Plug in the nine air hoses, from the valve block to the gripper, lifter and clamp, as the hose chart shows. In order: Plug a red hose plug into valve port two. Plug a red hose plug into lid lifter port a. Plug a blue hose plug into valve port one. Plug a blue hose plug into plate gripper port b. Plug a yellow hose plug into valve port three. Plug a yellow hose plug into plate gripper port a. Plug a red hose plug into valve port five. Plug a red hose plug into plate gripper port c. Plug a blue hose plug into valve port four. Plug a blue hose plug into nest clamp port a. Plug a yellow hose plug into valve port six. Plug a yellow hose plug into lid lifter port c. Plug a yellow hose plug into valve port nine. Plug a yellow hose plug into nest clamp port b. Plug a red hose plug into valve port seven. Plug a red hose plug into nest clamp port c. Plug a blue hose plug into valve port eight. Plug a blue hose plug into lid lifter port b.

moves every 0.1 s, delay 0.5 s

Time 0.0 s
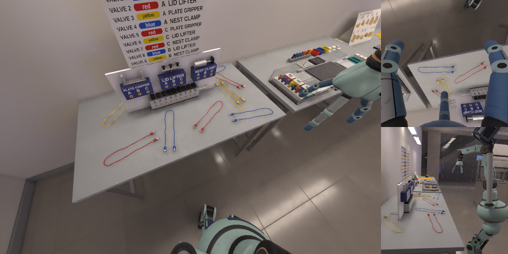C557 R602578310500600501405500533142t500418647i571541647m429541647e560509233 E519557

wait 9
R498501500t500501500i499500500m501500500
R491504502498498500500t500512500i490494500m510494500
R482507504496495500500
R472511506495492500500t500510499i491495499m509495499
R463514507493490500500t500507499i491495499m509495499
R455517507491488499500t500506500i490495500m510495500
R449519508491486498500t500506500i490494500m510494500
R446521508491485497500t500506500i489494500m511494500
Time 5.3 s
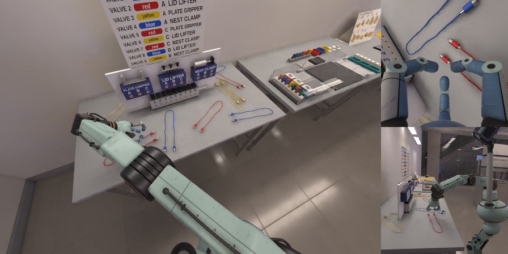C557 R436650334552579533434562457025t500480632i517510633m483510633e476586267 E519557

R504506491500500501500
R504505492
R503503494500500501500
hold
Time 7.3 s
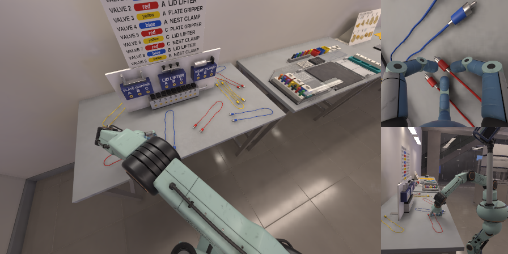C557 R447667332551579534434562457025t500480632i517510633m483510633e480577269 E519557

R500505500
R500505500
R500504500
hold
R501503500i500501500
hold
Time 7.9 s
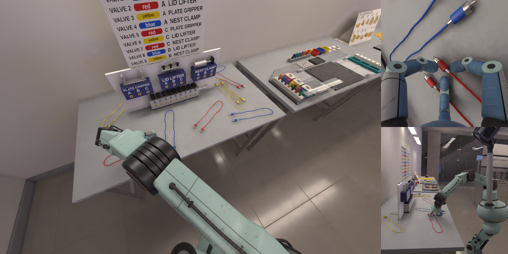C557 R447668332551579534434561457025t500480632i517510633m483510633e479577269 E519557

hold
Ri500502501m501502500
hold
hold
R501503501500500499500
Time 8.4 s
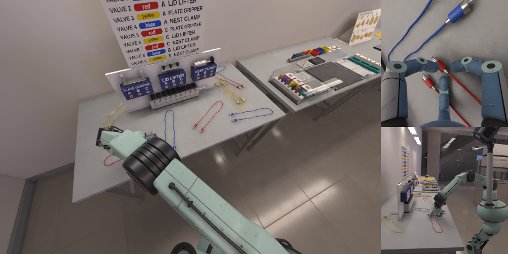C557 R447669332551579534434561457024t500480632i517509632m482509633e479578269 E519557

R501503503i500502501
Ri500503501
R501503502500500499500m500502501
Rt500505500i495499500m503498501
Ri495498500
Rt500505500m503498500
Rt500504500i495498500m504498500
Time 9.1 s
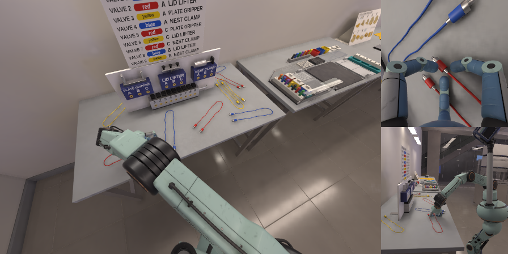C557 R447669332551579534434561457024t500480632i518509633m483510632e479578270 E519557

Rt500504500i495498500m504498500
Rt500499500i495498500m504499500
Ri499500500m504498500
Ri500500499m504498500
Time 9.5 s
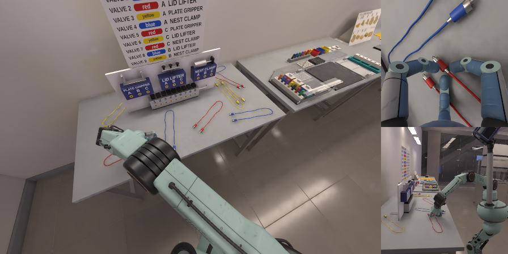C557 R447669333551579534434561456018t500483632i515508633m485508632e479579270 E519557

R501502501t500501499i498499498m501500499
Rt500504498i495498497m502499497
R501503500i494498497m503499497
hold
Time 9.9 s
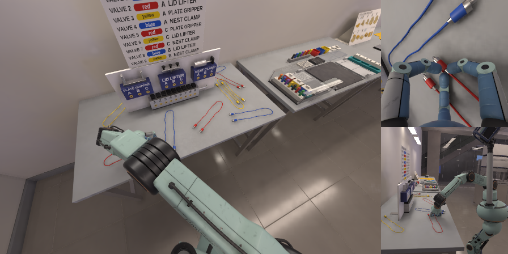C557 R447669333552579534434562457011t500486633i512506633m489506632e479579270 E519557

Ri495498498
hold
hold
R501503501
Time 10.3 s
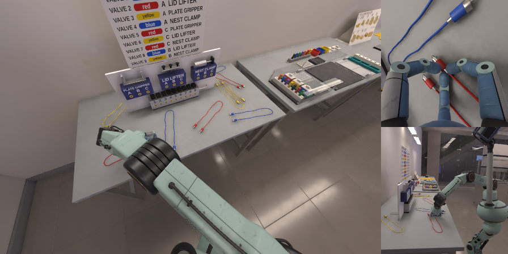C557 R447669333552579534434562457009t500485632i511505632m491504632e479579270 E519557

hold
hold
R500497501i496499498
R501493501m504499497
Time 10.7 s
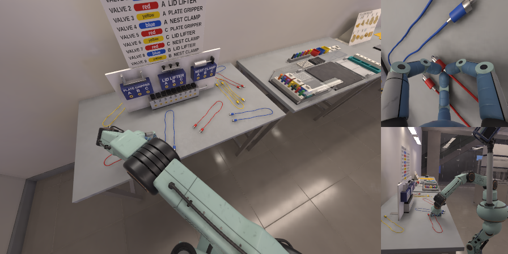C557 R447669332552579534434562457008t500485631i510505632m491504632e479579270 E519557

R501489501m505498496
R501486500500499500500i495499498m506498496
R502485503501496498500t500503499i493497496m506497496
R504484507503492497500m507497496
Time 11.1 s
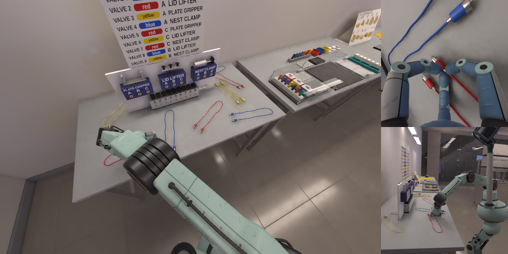C557 R447669333552579534434562457008t500486631i510505632m491504632e479579270 E519557

R506486510504488496500t500504498i492496494m508496495
R507488512505484495500t500504498i491496494m509496494
R508493514506481494500t500502500m508497496
R508496516505479493500t500502499i490497494m509497494
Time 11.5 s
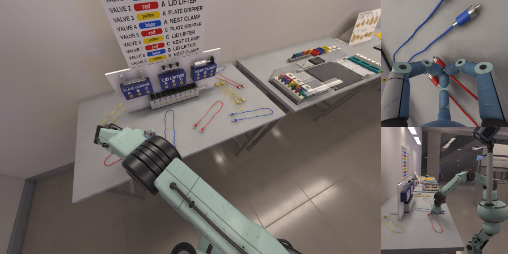C557 R448664333552578535435562456006t500488631i509504632m491504632e480576269 E519557

R509497517504477493500t500502499
R509498518503477494500t500503499m510497494
R510499519502476494500i489497493m510497493
R510499519501476495500t500504498i488496492m512496492
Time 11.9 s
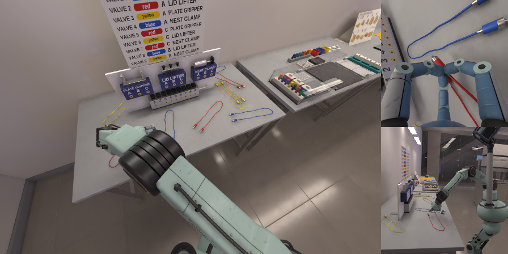C557 R450658338548572550449569449002t500491629i509502632m491502632e482568268 E519557

R511498520500476495500t500505497i486495490m513495490
R512498521500476495500t500506497m514495490
R512499522499476496500
R512499522498476496500
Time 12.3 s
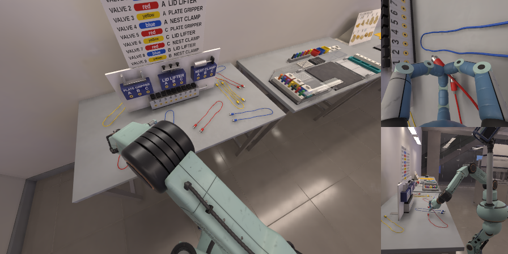C557 R454657347535565568476576440002t500491630i509502632m491502632e487560269 E519557

R512499523498476495500i485494489
R510501525497476495500m514494489
R505506531497481496500
R499509535499487497500
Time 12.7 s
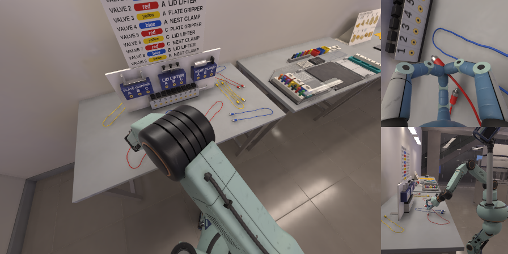C557 R458656356513562577506577437001t500492630i509502633m491503632e496553272 E519557

R494510532500492498500
R491509526
R492507519500499501500
R494505513
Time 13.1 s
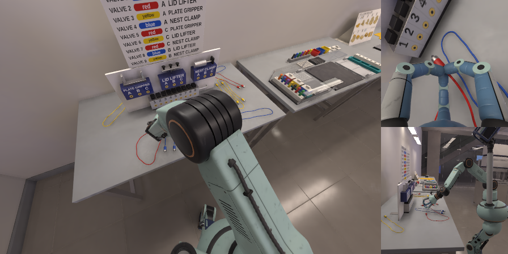C557 R462656367490565575533573441001t500492630i508502633m492503633e507550278 E519557

R498502507t500505497i487495490m513495491
Rt500503498i489496492m511496492
R500500500
hold
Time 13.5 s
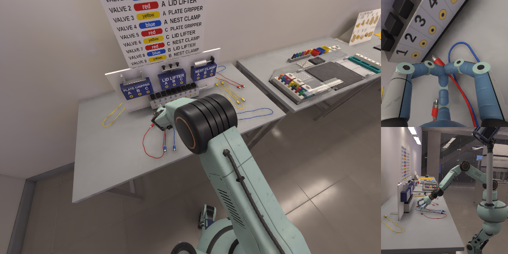C557 R459661379485566573541572444001t500492630i508502633m492503633e508557285 E519557

hold
hold
R498499504
R497498508500501500500
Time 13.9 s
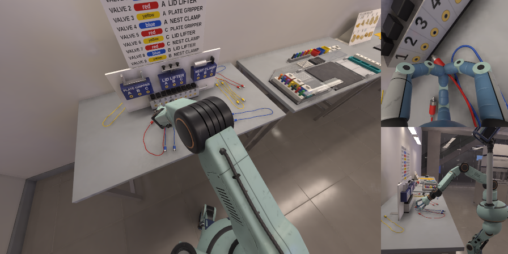C557 R458662382484566573541572444001t500492630i509502633m492503633e508561286 E519557

R496497509499502500500
R496497509
R497498508500501499500
R498499506
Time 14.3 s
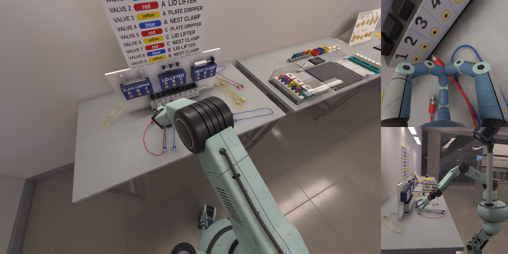C557 R458662382484566573541572444001t500492630i509502633m492503633e508561286 E519557

R497500505
R497500506
R498500506
R497500506
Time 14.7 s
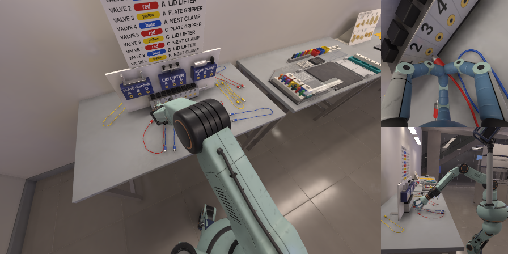C557 R457660386486567573540571443001t500492630i509502633m492503633e507563287 E519557

R497500508t500504498i487495491m512495491
R496500509t500505497i486494490m513494490
R496500510t500505497i485493489m514493489
R495500511
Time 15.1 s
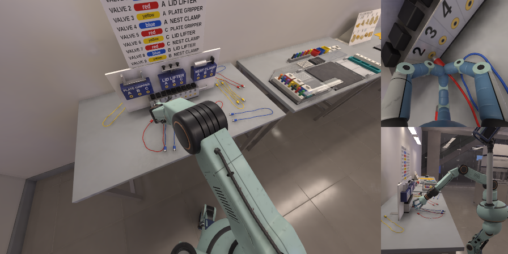C557 R456661388486567573540571442001t500492630i509502633m492503633e506565288 E519557

R496501511
R496500510
hold
hold
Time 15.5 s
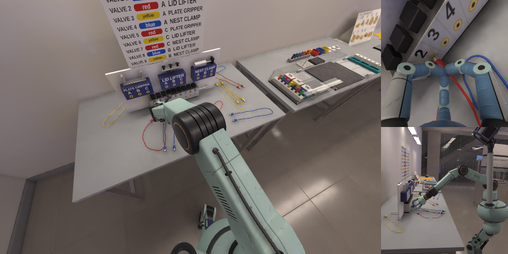C557 R455661390487567573540571442001t500494629i508504633m492504633e506567289 E519557

R498502505
R500502501
R501501498
R501501496
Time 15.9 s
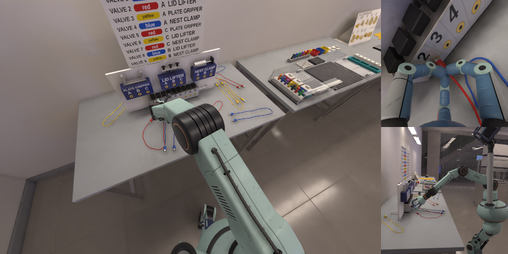C556 R454660392487567573540571442001t500495629i509506632m491506632e505569290 E519557

R501501497
Rt500503498i489495492m511495492
Rt500504498i487495491m513495491
Rt500505497i486494490m514494490
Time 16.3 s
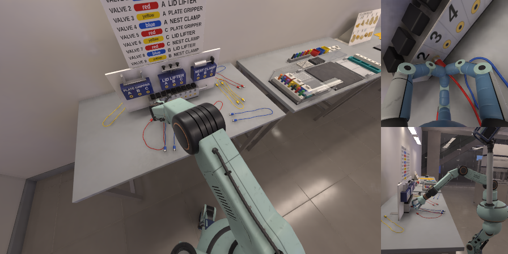C557 R455660391486567573540571442001t500494629i508504633m491504633e506568289 E519557

Rt500506496i486494489m514494489
Rt500502498i491497492m509497492
R500500500t500494501i501503497m499503497
Rt500489503i508507499m492507499
Rt500489503i509509500m490508500
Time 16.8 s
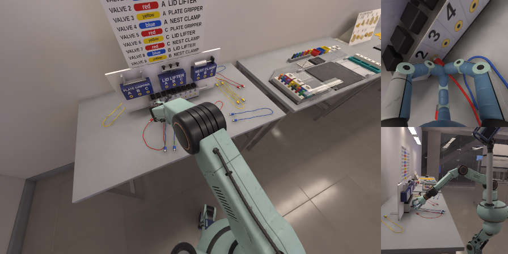C557 R455660390486567573540571442001t500492631i508502634m492502634e506567288 E519557

Rt500491502i509507501m491507501
Ri504503500m496503500
Rt500499499m499501500
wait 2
R500500501t500501500
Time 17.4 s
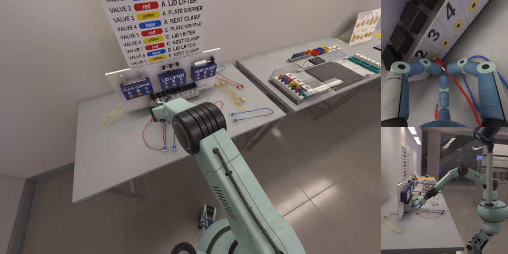C557 R455660390486567573540571442016t500483632i513507632m486507632e506567288 E519557

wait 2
R500498499
R501496498
R502494496
R503492493
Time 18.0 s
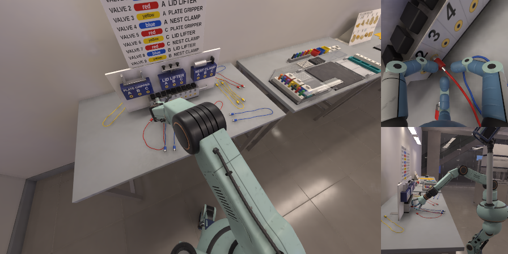C557 R455660390486567573540571443025t500480632i517510632m482510632e506567288 E519557

R503489492
R504490491
R503494494
R501498498
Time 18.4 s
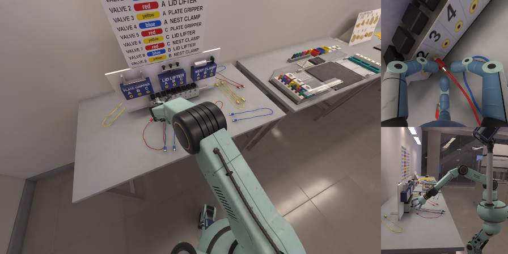C557 R455660390486567573540571443024t500480632i517510632m482510632e506566288 E519557

hold
hold
R503496492
R507491483
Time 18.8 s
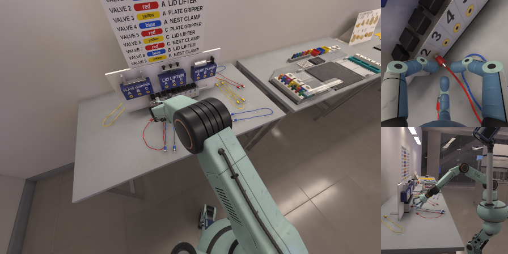C557 R457656386486567573540571443024t500480632i517510632m482510632e508561286 E519557

R510487475500501500500
R508487469500503501500
R496488468502510501500
R483490471504517502500
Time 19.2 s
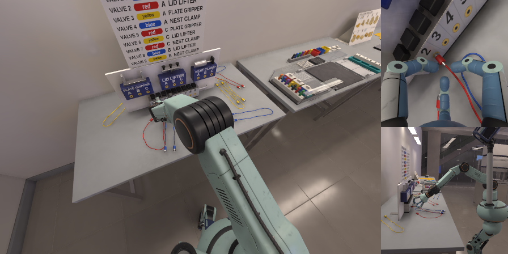C557 R457655386486567573540571442024t500480632i517510632m482510632e508560286 E519557

R472494479504521502500
R468497486503523503500
R467499488502524504500
R468499489501523505500
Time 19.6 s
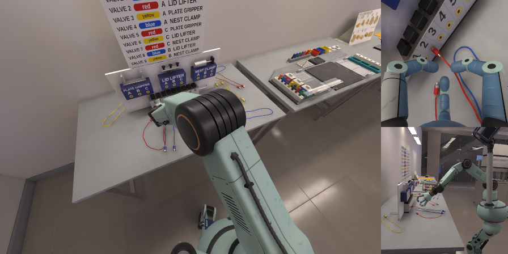C557 R460650376487566574538572442024t500480632i517510632m482510632e510550281 E519557

R470499489499522506500
R473500490498521508500
R477502493497518508500
R482504496497514508500
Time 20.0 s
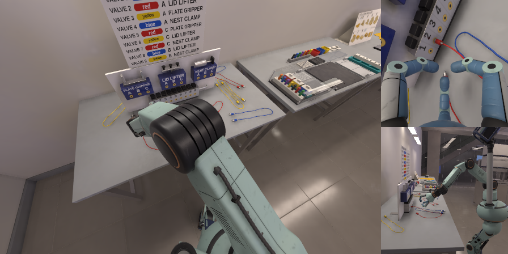C557 R451647366507562578518576438024t500480632i517510632m482510632e498553274 E519557

R489509500497510507500
R494514503498507505500
R498515504499505503500
R500512504
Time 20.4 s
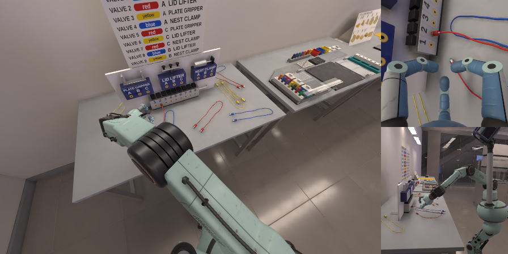C557 R438647361526565571488575435024t500480632i517510632m482510632e485568271 E519557

R501507503
hold
hold
hold
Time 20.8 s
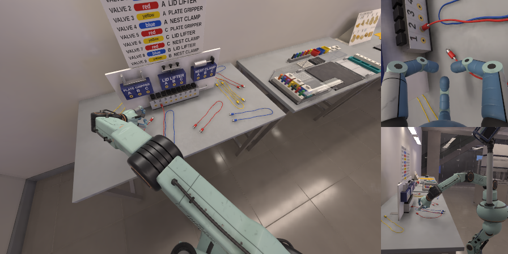C557 R433651360531571563470570435024t500480632i517510632m482510632e480581272 E519557

R501496498
R503491495
R506487491
R509486489
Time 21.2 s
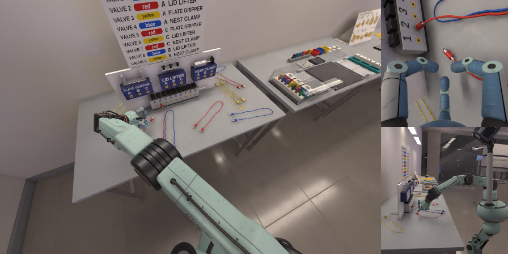C557 R433654362531572562468570436024t500480632i517510632m482510632e480585272 E519557

R511484487
R512484486
R512486487
R511490489499501500500
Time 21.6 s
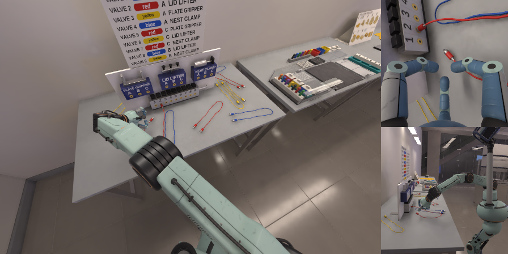C557 R434652360531572563468570436024t500480632i517510632m482510632e481581272 E519557

R506494493
hold
hold
hold
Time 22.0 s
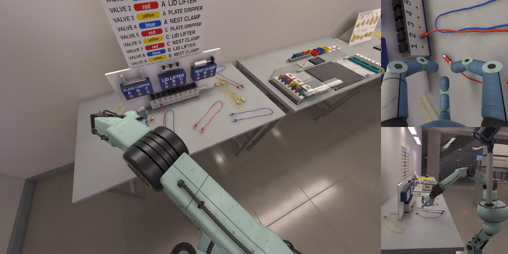C557 R438645354531571563468570436024t500480632i517510632m482510632e484567270 E519557

hold
B503501506
B509502517
B515503529
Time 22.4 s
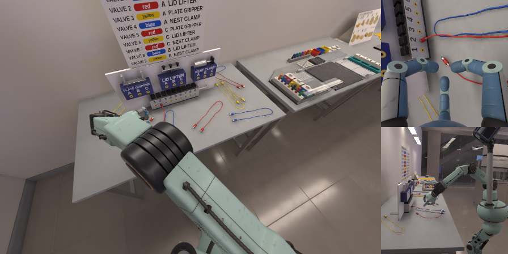C557 R441643352531572562467569436024t500480632i517510632m482510632e486561268 E519557

B520504540
B525506550
B530508559
B534509565
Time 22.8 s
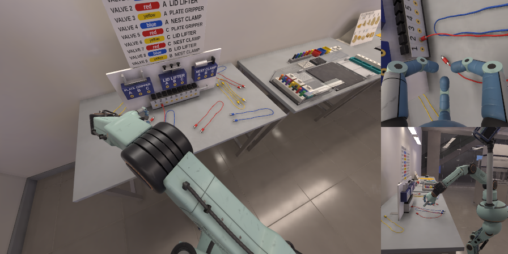C557 R441643352531572562467570436024t500480632i517510632m482510632e487562269 E519557

B537510571
B538510575
B538510577
B538511577
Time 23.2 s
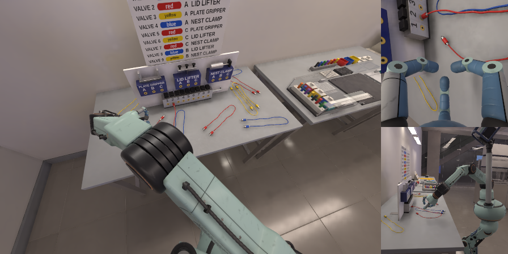C557 R441643352531572562467570436024t500480632i517510632m482510632e487562269 E519557

B538511575
B536510571
B533508565
B529507558
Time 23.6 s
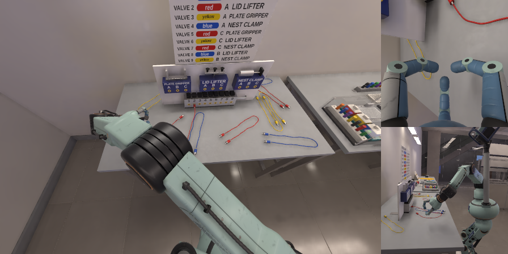C557 R441643352531572562467569436024t500480632i517510632m482510632e487562268 E519557

B525506549
B520505540
B514503529
B508502517
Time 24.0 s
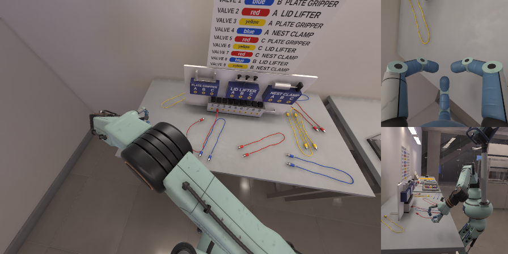C557 R441643352531572562467569436024t500480632i517510632m482510632e487562268 E519557

hold
hold
hold
hold
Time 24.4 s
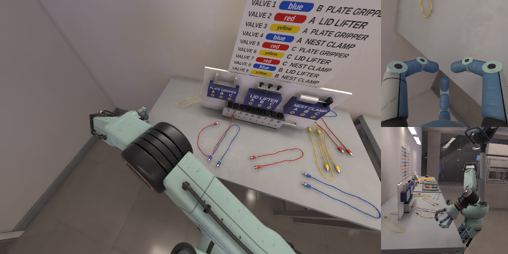C557 R441643352531572562467569436024t500480632i517510632m482510632e487562268 E519557

hold
hold
hold
E496502
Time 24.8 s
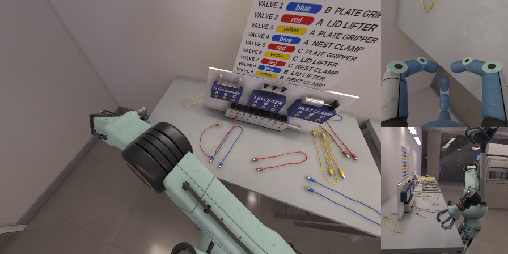C557 R441643352531572562467569436024t500480632i517510632m482510632e486562269 E519557

E476510
E446522
E417533
E405538
E414534
E442523
hold
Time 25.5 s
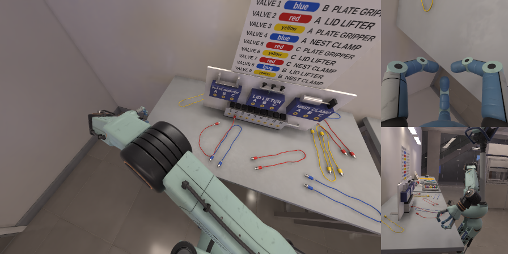C557 R438643350530572563469569435024t500480632i517510632m482510632e485561268 E518557

hold
hold
hold
hold
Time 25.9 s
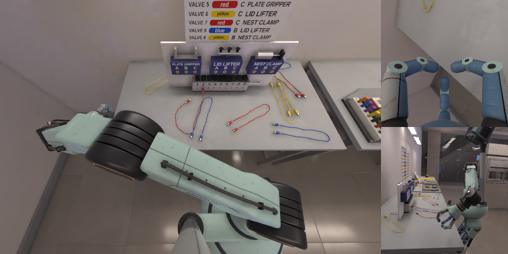C566 R399640322505572569494569428024t500480632i517510632m482510632e472558262 E497566

hold
R508500505499502500500
R517501511499504499500
R526501516498506499500
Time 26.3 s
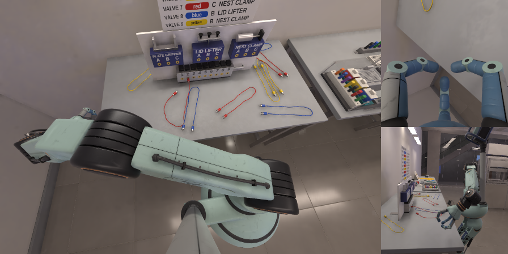C568 R390639311498572569502569428024t500480632i517510632m482510632e469558260 E491568

R532501520498508499500
R539502524497511498500
R545502528497513498500
R548502529497513499500
R548502529498514499500
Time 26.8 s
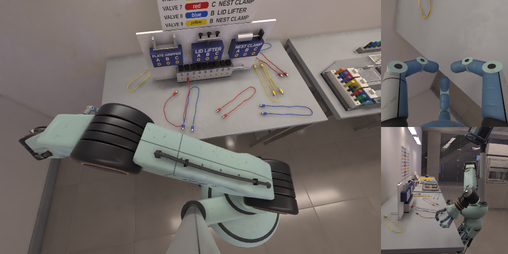C568 R395639314501573569499569427024t500480632i517510632m482510632e471556261 E491568

R547502528498514499500
R548503529498515500500
R548502529499516501500
R547502528499516500500
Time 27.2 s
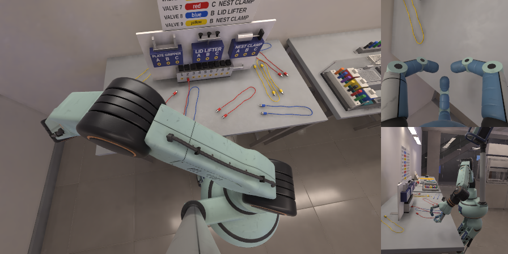C568 R413640325513575564488566426024t500480632i517510632m482510632e476549268 E491568

R547502528499516501500
R547504528500516501500
R542506526500514501500
R536509523500512501500
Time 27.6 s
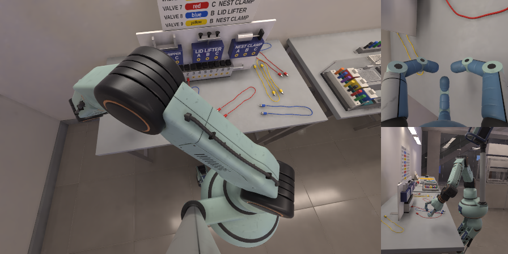C568 R434641338526577558472563428024t500480632i517510632m482510632e484543277 E491568

R526512518500508501500
R519515513500505501500
R513514509500504500500
R509510506
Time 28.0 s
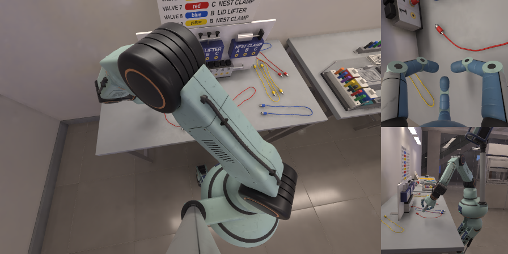C568 R455643350538578550454562436024t500480632i517510632m482510632e491541285 E491568

R504505503
hold
hold
R504506504
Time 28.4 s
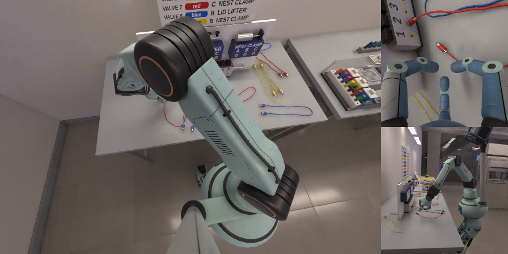C568 R466648357542579545446561442024t500480632i517510632m482510632e495542292 E491568

R508512509
R510515512
R509514512501500501500
R509514511
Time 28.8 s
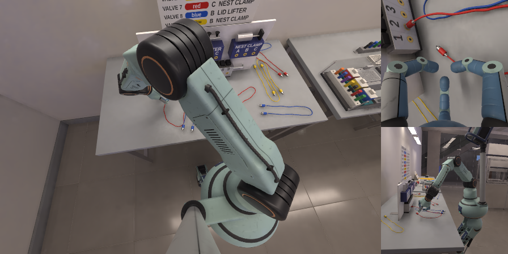C568 R468650358543579544446561443024t500480632i517510632m482510632e495544293 E491568

R509514510
R507513508
R505511505
R502508502
